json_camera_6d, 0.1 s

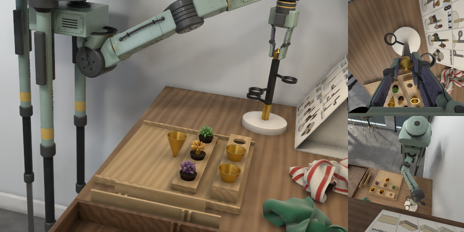R 352 -216 1484, -9 92 38, 83 28 -48, 25. Base. Camera 619, 9 -92 -39
{"arm": {"position": [0.352, -0.216, 1.484], "rotation": [0.544, -0.279, 0.791, 0.834, 0.280, -0.475], "gripper": 0.025}, "base": [0.000, 0.000, 0.000]}

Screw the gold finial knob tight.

{"arm": {"position": [0.352, -0.215, 1.485], "rotation": [0.765, -0.183, 0.617, 0.638, 0.350, -0.686], "gripper": 0.019}, "base": [0.000, 0.000, 0.000]}
